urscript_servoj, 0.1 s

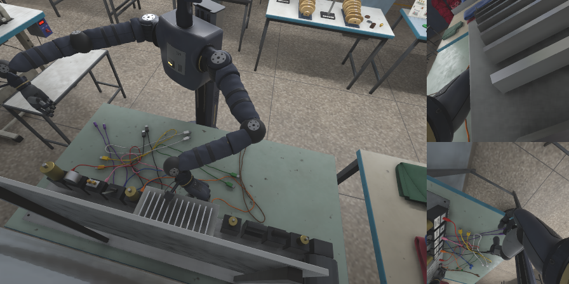R joints 87 29 -83 28 -64 98 -103, 656 -243 154, -24 91 -34, 9 -33 -94, 10, tips 18 29 107, 18 65 108, 6 43 74, -10 41 66, -22 40 59. L joints 73 64 -87 93 52 -104 151, 501 500 35, 20 11 -97, 47 -88 0, 9, tips 18 -30 107, 18 -64 108, 6 -43 74, -10 -40 66, -21 -39 60. Torso joints 654. Base. Camera 683 678 862, -46 -34 -82, -65 76 5
servoj([1.5137, 0.5017, -1.4419, 0.4928, -1.1209, 1.7163, -1.7955]) # right
rq_move(227) # right
set_thumb([0.018, 0.029, 0.107]) # right
set_index([0.018, 0.065, 0.108]) # right
set_middle([0.006, 0.043, 0.074]) # right
set_ring([-0.010, 0.041, 0.066]) # right
set_little([-0.022, 0.040, 0.059]) # right
servoj([1.2689, 1.1192, -1.5102, 1.6266, 0.9141, -1.8219, 2.6433]) # left
rq_move(232) # left
set_thumb([0.018, -0.030, 0.107]) # left
set_index([0.018, -0.064, 0.108]) # left
set_middle([0.006, -0.043, 0.074]) # left
set_ring([-0.010, -0.040, 0.066]) # left
set_little([-0.021, -0.039, 0.060]) # left
set_torso([0.654])
set_base([0.000, 0.000, 0.0000])

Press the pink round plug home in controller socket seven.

servoj([1.5137, 0.5024, -1.4419, 0.4943, -1.1208, 1.7161, -1.7948]) # right
set_thumb([0.017, 0.028, 0.106]) # right
set_index([0.018, 0.066, 0.108]) # right
set_middle([0.006, 0.044, 0.074]) # right
servoj([1.2658, 1.1172, -1.5109, 1.6230, 0.9129, -1.8180, 2.6435]) # left
set_index([0.018, -0.063, 0.107]) # left
set_middle([0.006, -0.044, 0.074]) # left
set_little([-0.021, -0.040, 0.059]) # left
set_base([0.000, 0.000, 0.0003])
